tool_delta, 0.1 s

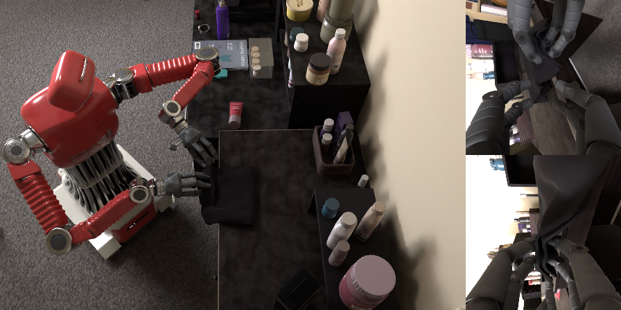R -104 1266 732, 97 12 19, -11 99 -2, 0, tips 18 -8 148, 18 8 148, -18 8 147, -18 -6 147. L -91 1252 818, 63 44 -64, -30 90 31, 34, tips 18 25 146, 18 -25 146, -18 -25 147, -18 25 147. Camera 1300, 0 83 56, 100 0 0

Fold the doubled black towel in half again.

R500500500500500500500t500528483i500461474m500463476r500537475 L495491504501502501503t500501500i500499500m500499500r500501500
